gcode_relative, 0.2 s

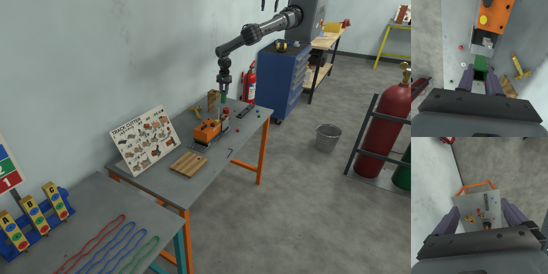R 340 -218 728, 0 0 -100, -100 0 0, 94. L 340 463 303, 0 0 -100, 100 4 0, 29. Base. Camera -467 1916 1079, 45 -68 -57, -84 -55 -1

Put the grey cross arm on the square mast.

T2 G91 G1 X13.9 Y24.8 Z18.8 A-0.1 B0.0 C-1.4 S0.1
